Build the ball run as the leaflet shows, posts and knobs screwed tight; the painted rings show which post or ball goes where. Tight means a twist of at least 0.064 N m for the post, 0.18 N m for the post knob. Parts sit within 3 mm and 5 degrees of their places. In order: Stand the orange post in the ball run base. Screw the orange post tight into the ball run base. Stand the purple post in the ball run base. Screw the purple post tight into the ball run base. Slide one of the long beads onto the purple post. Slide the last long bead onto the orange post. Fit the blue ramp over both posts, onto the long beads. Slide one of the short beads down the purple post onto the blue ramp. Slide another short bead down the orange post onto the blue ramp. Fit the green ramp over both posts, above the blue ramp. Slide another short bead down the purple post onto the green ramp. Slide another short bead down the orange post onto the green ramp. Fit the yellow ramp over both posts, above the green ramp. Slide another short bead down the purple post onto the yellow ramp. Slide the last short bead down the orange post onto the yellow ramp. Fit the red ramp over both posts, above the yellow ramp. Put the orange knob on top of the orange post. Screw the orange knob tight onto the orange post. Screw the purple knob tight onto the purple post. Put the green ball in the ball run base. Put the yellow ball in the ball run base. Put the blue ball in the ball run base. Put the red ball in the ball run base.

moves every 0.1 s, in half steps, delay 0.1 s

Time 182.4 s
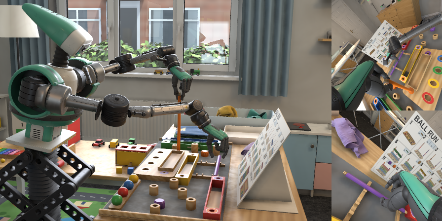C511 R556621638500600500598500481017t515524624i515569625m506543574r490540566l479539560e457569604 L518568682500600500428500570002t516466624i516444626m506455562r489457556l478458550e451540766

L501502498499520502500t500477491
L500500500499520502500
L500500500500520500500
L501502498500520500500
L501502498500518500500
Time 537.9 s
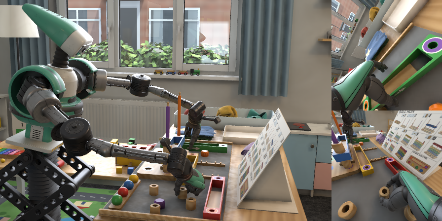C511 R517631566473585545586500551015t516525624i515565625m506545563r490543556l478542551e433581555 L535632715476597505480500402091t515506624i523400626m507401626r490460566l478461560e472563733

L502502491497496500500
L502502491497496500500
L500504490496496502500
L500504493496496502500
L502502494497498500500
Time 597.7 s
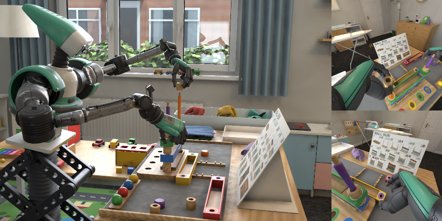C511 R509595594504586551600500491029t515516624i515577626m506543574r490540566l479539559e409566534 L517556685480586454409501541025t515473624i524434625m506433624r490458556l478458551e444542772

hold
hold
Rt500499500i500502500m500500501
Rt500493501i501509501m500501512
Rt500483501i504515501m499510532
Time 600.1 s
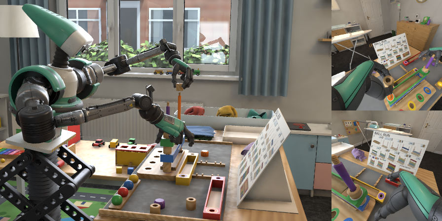C511 R509595594504586551600500491096t515489623i524605624m506606625r490540566l479539559e409566534 L517556685480586454409501541025t515472624i524433625m506433625r490457556l478458551e444542772

R516534505498506499500t500515501i500486501m500488500
R521544506497508500500t500511500i500489500m500488500
R525550506497510500500t500505500i500496500m500489500
R528554506497510500500t500502500i500497500m500495500
R524556505498508499500t500503500i500499500m501500500
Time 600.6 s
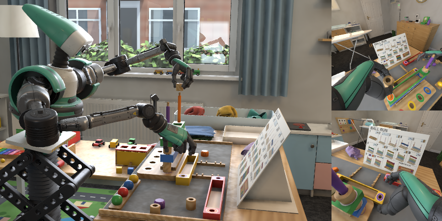C511 R514605595508587549599500485069t515506624i524589626m506589625r490540566l479539559e412569536 L517556685480586454409501541025t515472624i524433625m506433625r490457556l478458551e444542772

R520556507500506500500t500507500i500497500m501500500r500500499l500500499
R514558508500504500500t500501500i500500499m500499500r500499500l501500500
R510554507t500498500i500500499m500498500r500500501
R508542506i500501500r500500501l500500501
R506526505m500499500
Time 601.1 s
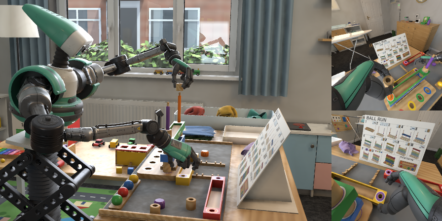C511 R518620596510587549598500481066t515507624i524588625m506588625r490540566l479539559e415575539 L517556685480586454409501541025t515472624i524433625m506433625r490457556l478458551e444542772

R503514502
Lt500490497i499507498
R502502501
hold
hold
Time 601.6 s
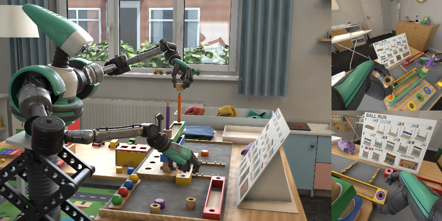C511 R518621596510587549598500481066t515507624i524588625m506588625r490540566l479539560e415576539 L517556685480586454409501541025t514473624i524434625m506433625r490457556l478458551e444542772

R503504502
R503506502 L502504504
R502510504 L502506504500500497500
R501512506 L504508505501500496500t502490498
R501512506 L504510505501500496500
R502512504 L502512507501500496500
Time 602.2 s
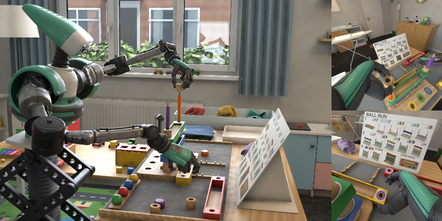C511 R518622596510587549598500481066t515507624i524588625m506588625r490540566l479539560e415576540 L517556685482587454409503541025t514473624i524434625m506433625r490457556l478458551e444543772

R502514504 L504514505
R502514504e492494494 L503514502
R504514505 L503514502
R503512502 L502514504
R502514504 L502514504
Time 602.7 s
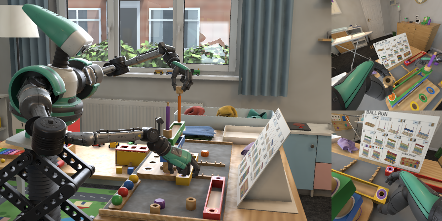C511 R518625597510587549598500481066t515507624i524588625m506588625r490540566l479539560e415577540 L517559686483587454409504541025t515473624i524434625m506433624r490457556l478458551e443544773

R502514504 L503516502
R502514504 L503516502
R503514502 L503514502
R504514505 L503514502
R502514507 L503514502
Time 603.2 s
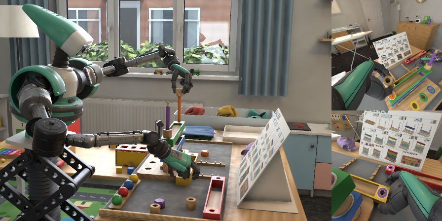C511 R518628597510587549598500481066t515507624i524588625m506588625r490540566l479539560e416578540 L517562686483587454409504541025t515473624i524434625m506433625r490457556l478458551e442545774

R501514506 L505514504
R502514504 L505512504
R502512504 L503510502
R502510504
R503508502
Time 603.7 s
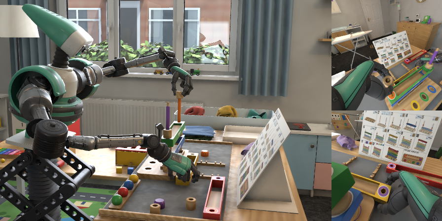C511 R518631598510587549598500481066t515507624i524588625m506588625r490540566l479539560e416579541 L517565686483587454409504541025t515473624i524433625m506433624r490457556l478458551e442546774

L503504502
hold
hold
hold
Rt500505500i500495500m500495500 L502508504
L502516504
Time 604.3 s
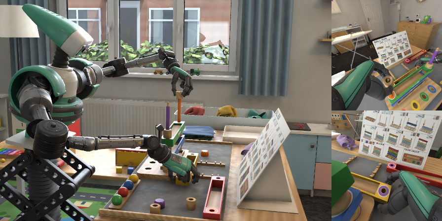C511 R518632598510587549598500481066t515507624i524588625m506587625r490540566l479539560e416579541 L517565686483587454409504541025t515472624i524433625m506433624r490457556l478458551e442546774

Ri500495500m500495500 L502530501
Rt500504500i500495500m500495500 L502542501e498500503
Rt500504500i500495500m500495500 L503548502500500500500e496500502
Rt500504500i500495500m500495500 L503548502
Rt500504500i500495500m500495500 L502550501
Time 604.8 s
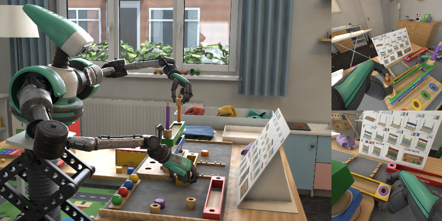C511 R518631598510587549598500481049t515514625i524578625m506578625r490540566l479539560e416579541 L517575686483587454409504541024t515472624i524433625m506433624r490457556l478458551e441547775

Rt500499500i500495500m500495500 L502550501
Rt500505499i500498500m500497499r500500499 L504550501
Rt501517497i499493499m500493498r500500497l500501498 L504548501
Rt502529494i499488498m499488496l501500497 L502546501
Rt503530493i499486497m499486496r500500497l501501497 L502544501
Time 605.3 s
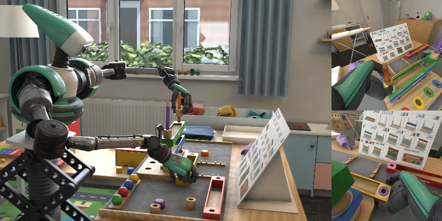C511 R518632598510587549598500481045t515516624i524576625m506576625r490540564l478539559e416579541 L517586686484587454409504541025t515472624i524433625m506433624r490457556l478458551e440550775

Rt503531492i499484496m499484495r500500497l501501497 L502534501
Rr500500497 L503522502
Ri498484497r500500497l500500498 L503510502
Rr500500497l500500498
hold
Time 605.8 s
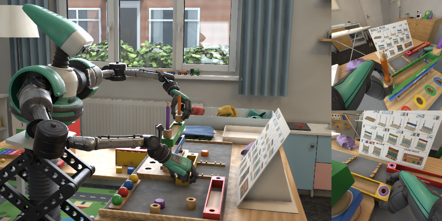C511 R518632598510587549598500481044t515517624i523576625m506576625r490540560l479540554e416579541 L517592686484587454409504541024t515472624i524433625m506433624r490457556l478458551e440551775

Ri499484497r500501497l500501498
hold
hold
Rr499501499l500501499
hold
R500504500
Rt502530492r500502499
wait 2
Lt501495499i499504499m500502500
Lt501500500i500501500m500501500
Lt500501500i500499500m500499500
Lt500501500i500498500m500498500
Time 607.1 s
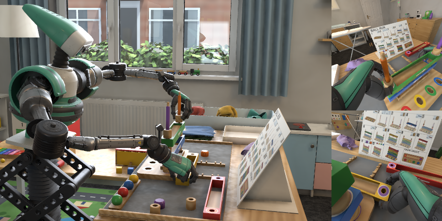C511 R518632598510587549598500481044t515517624i524576625m506576625r490543556l478542551e416579541 L517591686484587454409504541026t515474624i524433625m506433625r490457556l478458551e440551775

Lt500502500i500498500m500497500
Lt500503500i500497500m500497500
Lt500509500i500492500m500492500r500501504l500502503
Lm500494500r500501503l500501503
Lr500502506l501502506
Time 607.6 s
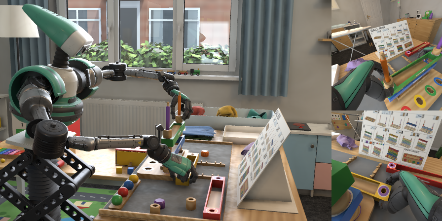C511 R518632598510587549598500481044t515517624i524576625m506576625r490543556l478542551e416579541 L517592685484587454409504541035t515478624i524428625m506427625r490457556l478458551e440551775

Lm500499500r500501504l501500504
Lr500500504l500500503
Lr500500503l500500502
hold
Lr500500502
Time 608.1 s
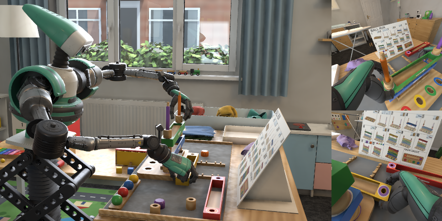C511 R518632598510587549598500481044t515517624i524576625m506576625r490543556l478542551e416579541 L517592686484587454409504541045t515483624i524423625m506423625r490459564l478460558e440551775

Lr500500502l500500501
hold
Lr500501501l500501501
R501504498 L503502502l501501501
R501504496 L505500504
R500504487 L507500510
R498504476 L508498516
R497502468 L510498520
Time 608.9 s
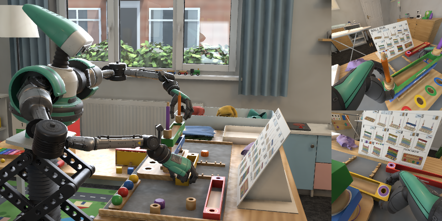C511 R518632597510587549598500481044t515517624i524576625m506576625r490543556l478542551e415579540 L518591687484587454409505541045t515484624i524423625m506423625r490460566l479461560e440551775

R496502465 L511496526
R495502466 L513494532
R495502466 L515490536
R497500468 L512482537
R497500468 L508470536
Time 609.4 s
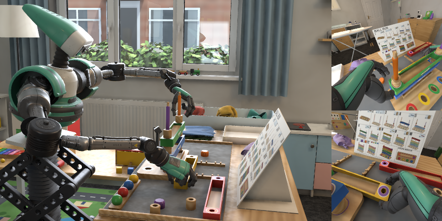C511 R516632588510587549598500481044t515517624i524576625m506576625r490543556l478542551e411577538 L520589693484587454409504541045t515484624i524423625m506423625r490460566l479461560e438551776

R497500468 L505460534
R496500469 L505454534
R497502468 L503452532
R497502468 L503452532
R497502468 L503454532
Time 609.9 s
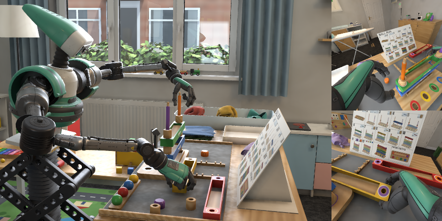C511 R515631579510587549598500481044t515517624i524576625m506576625r490543556l478542551e408575536 L521578701484587454409505541045t515484624i524423625m506423625r490460566l479461560e436550778

R497502468 L503454532
R495504466 L503460530e496484502
R495502464 L502464524
R495502464 L502468521
R497502468 L503476520
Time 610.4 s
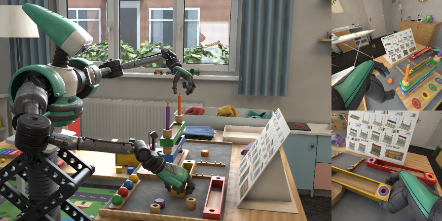C511 R513631570510587549598500481044t515517624i524576625m506576625r490543556l478542551e405573535 L521565709484587454409505541045t515484624i524423625m506423625r490460566l479461560e434548778

R497502470 L504478518
R494502471 L505482514
R495502474 L504488511
R496502482 L502494507
R499502492 L502498504
